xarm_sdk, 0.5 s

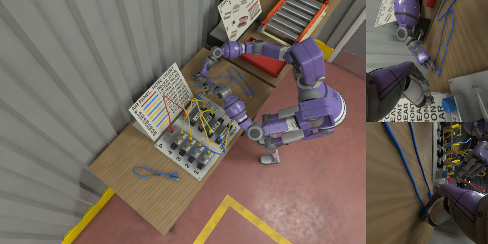R 701 -250 833, 72 -1 -69, 0 100 -1, 3, tips 14 36 124, 15 63 126, 7 44 67, -10 40 59. L 669 -84 922, 72 -3 -69, 4 100 0, 14, tips 15 -26 124, 15 -67 126, 7 -43 74, -10 -40 66. Base. Camera 732 833 2370, 3 -43 -90, -100 -3 -2
right.set_servo_cartesian([701.1, -250.1, 832.8, -179.1, 46.2, -179.5])
right.set_gripper_position(24)
right.move_thumb(13.9, 35.7, 123.5)
right.move_index(15.1, 63.1, 125.6)
right.move_middle(6.6, 43.7, 66.6)
right.move_ring(-9.7, 40.5, 58.7)
left.set_servo_cartesian([668.5, -84.0, 922.4, 179.9, 46.1, 177.5])
left.set_gripper_position(126)
left.move_thumb(14.5, -26.2, 124.1)
left.move_index(14.9, -67.4, 125.6)
left.move_middle(6.7, -43.3, 74.0)
left.move_ring(-9.8, -40.1, 66.2)
base.move(0.0, 0.0, 0.0)

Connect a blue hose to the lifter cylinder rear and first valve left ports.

right.set_servo_cartesian([701.3, -249.8, 832.6, -179.1, 46.2, -179.5])
right.set_gripper_position(127)
right.move_thumb(14.9, 27.2, 123.5)
right.move_index(15.1, 70.7, 125.5)
right.move_middle(6.6, 43.8, 72.0)
right.move_ring(-9.7, 40.4, 63.9)
left.set_servo_cartesian([668.6, -84.0, 922.3, 179.9, 46.1, 177.5])
left.set_gripper_position(124)
left.move_thumb(14.5, -26.3, 124.1)
left.move_index(15.0, -67.0, 126.0)
left.move_middle(6.6, -43.9, 73.7)
left.move_ring(-9.9, -39.9, 66.5)
